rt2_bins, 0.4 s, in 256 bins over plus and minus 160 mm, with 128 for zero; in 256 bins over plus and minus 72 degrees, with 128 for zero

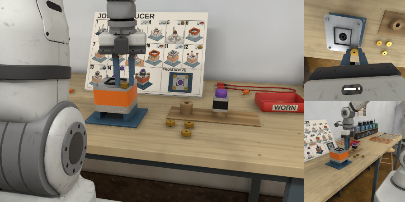R 461 10 120, 0 0 -100, 22 -98 0, 23. Base. Camera -222 -220 334, 91 21 -35, 22 -97 -1

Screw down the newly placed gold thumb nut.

0 128 128 128 128 128 127 166 128 128 128
